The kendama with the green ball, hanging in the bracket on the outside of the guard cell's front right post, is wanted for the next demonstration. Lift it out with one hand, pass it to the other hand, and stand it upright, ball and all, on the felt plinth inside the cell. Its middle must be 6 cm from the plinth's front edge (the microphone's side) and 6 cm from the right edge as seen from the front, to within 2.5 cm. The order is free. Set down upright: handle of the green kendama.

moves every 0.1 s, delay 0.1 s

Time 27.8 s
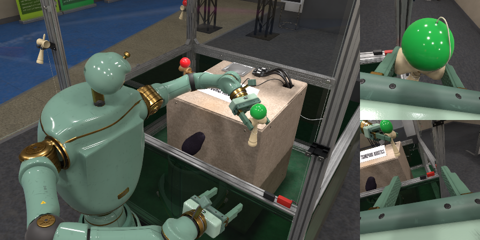C533 R533670410569513572572500431078e424654365 L573666496547543422414499448070e511670595

L518508557501481500500e474523511
L518508558501481500500
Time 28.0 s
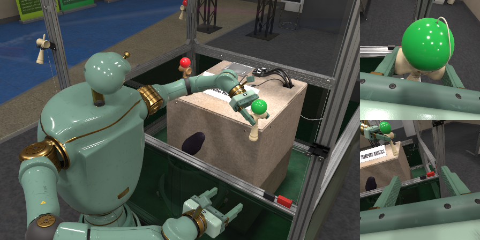C533 R533670410569513572572500431078e424654365 L578668510558543431424499435070e506677597

L518508558501481500500
L518508558501481500500
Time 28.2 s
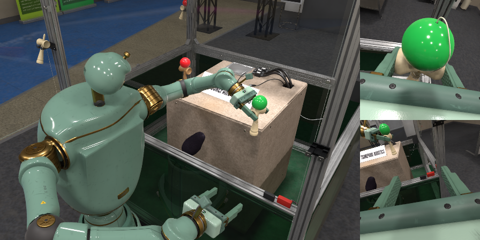C533 R533670410569513572572500431078e424654365 L581670522567543439433500426070e500682599

L517508558501481500500
L516507558501481500500
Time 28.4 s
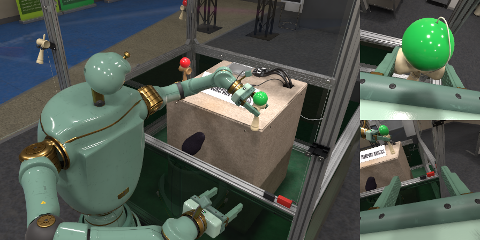C533 R533670410569513572572500431078e424654365 L585672535574543449444500417070e496685600

L516507558500482500500
L516508558500482500500
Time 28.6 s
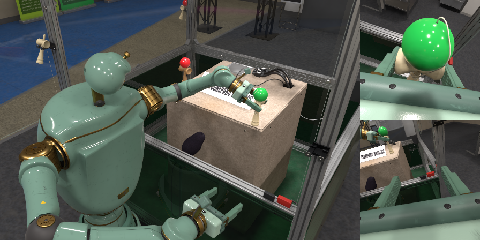C533 R533670410569513572572500431078e424654365 L588674547581543459455500411070e492688601

L516508558501481500500
L515507556501482501500
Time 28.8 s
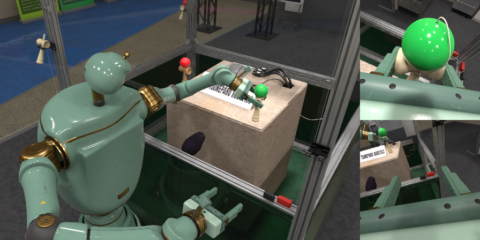C533 R533670410569513572572500431078e424654365 L591676559585543470467500406070e489690601

L513506549501484500500
L510504540501487500500
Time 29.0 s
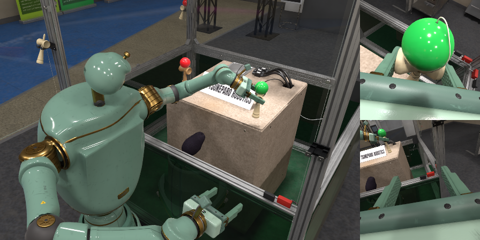C533 R533670410569513571572500431078e424654365 L594677570588544481478500402070e487691601

L507503529501490500500
L504501519500494500500e498497502
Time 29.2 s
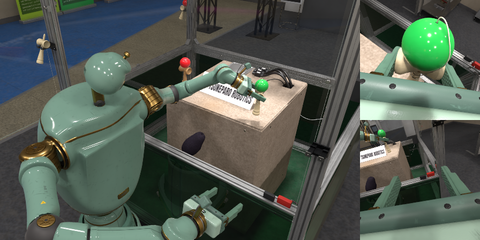C533 R533670410569513571572500431078e424654365 L596679578589544488487500401070e487691601

R499499500 L502500509500497500500
L500499503
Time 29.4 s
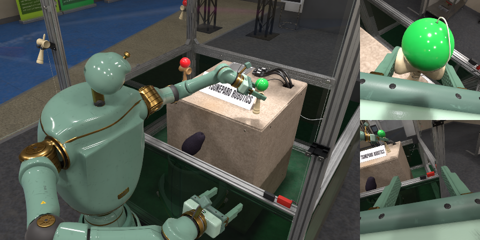C533 R533670410569513571572500431078e424654365 L597679581589544491490500400070e487691601

hold
hold
hold
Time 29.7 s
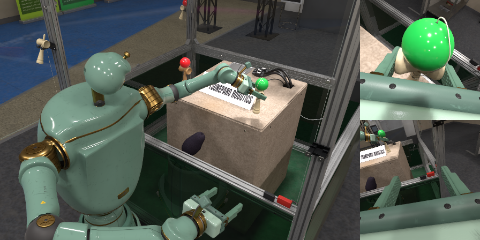C533 R533670410569513571572500431078e423654365 L597679581589544492491500400070e486690602

L500504502500500499500
L501510503
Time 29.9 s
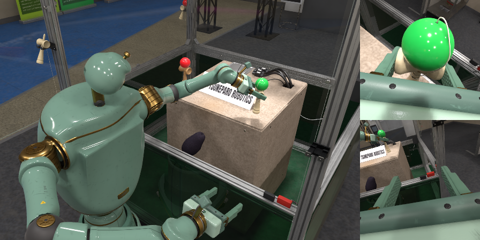C533 R533670410569513571572500431078e423654365 L597679581589544492491501400070e486690602

L502517505
L503522506500500499500
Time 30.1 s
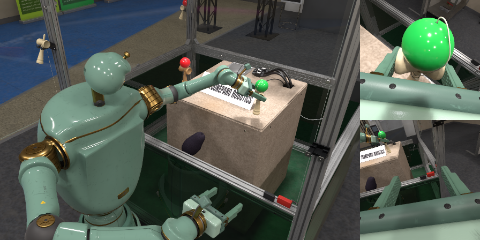C533 R533670410569513571572500431078e423654365 L598682582590544492491501400070e486692601

L502522505
L501518504
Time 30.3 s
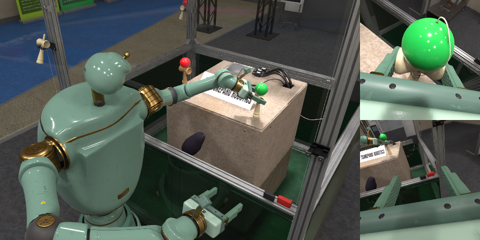C533 R533670410569513571572500431078e423654365 L598687583590543492491501400070e484694601

L500513502
L499508501
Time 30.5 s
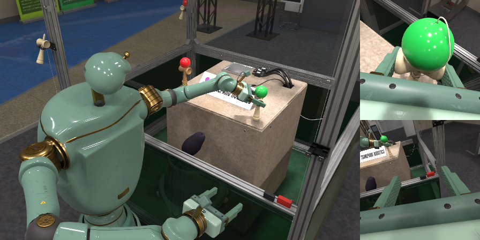C533 R533670410569513571572500431078e423654365 L599691584590543492491501400070e483696600

L499503500
hold
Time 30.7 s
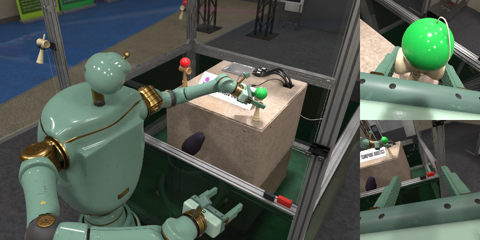C533 R533670410569513571572500431078e423654365 L599692584590543492491501400070e483697600

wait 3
L500501500
hold
hold
L500501500500500500535
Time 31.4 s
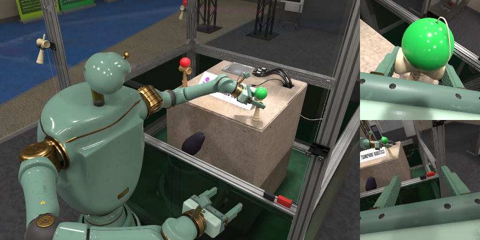C533 R533669410569513571572500431078e423654365 L598692584590543492491501400070e483697600

hold
hold
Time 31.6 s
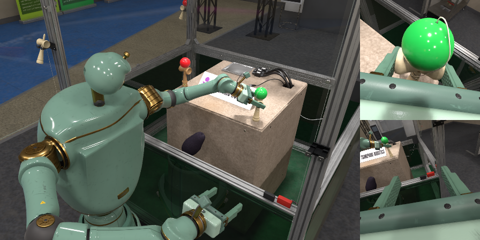C533 R533670410569513571572500431078e423654365 L599693584590543492491501400081e483697600

L499499500
L497498500
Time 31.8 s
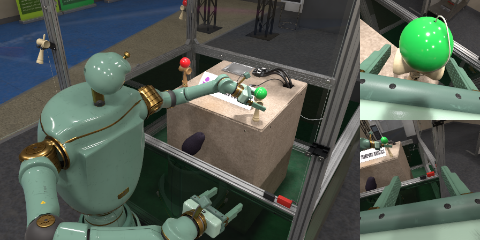C533 R533670410569513571572500431078e423654365 L599693584590543492491501400105e483697600

L493496501
L486493501
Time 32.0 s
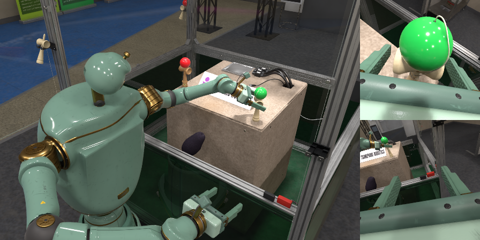C533 R533670410569513571572500431078e423654365 L598693584590543492491501400105e482697600

L478489502
L471486503
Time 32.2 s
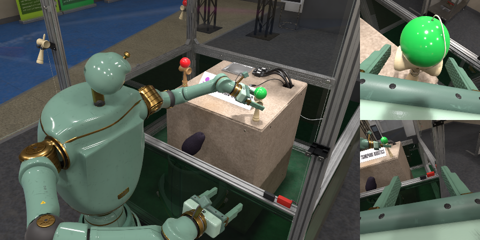C533 R533670410569513572572500431078e423654365 L596691584590543492491501400105e480697600

L465483504
L464483504
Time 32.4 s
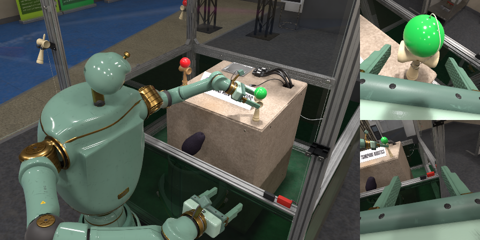C533 R533670410569513572572500431078e424654365 L590689585590543492491501400105e476698601

L467484503
L474487502
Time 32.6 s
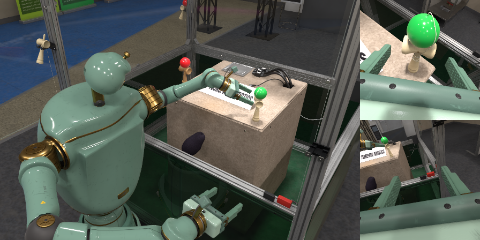C533 R533669410569513572572500431078e424654365 L582685585590542492491501400105e470698601

L483492501
L491495501
